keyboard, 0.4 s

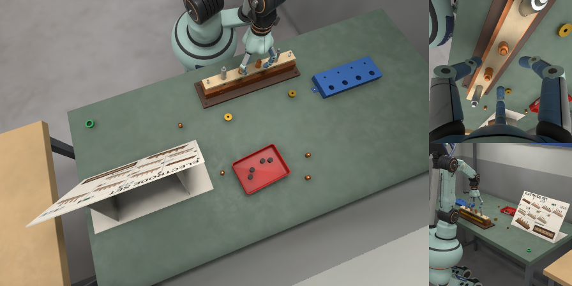R 122 637 501, 0 100 0, 35 0 -94, 74, tips 0 -45 147, 39 22 147, -39 23 146. Base. Camera 760, -2 95 30, 100 2 0

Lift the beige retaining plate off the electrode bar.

> f12
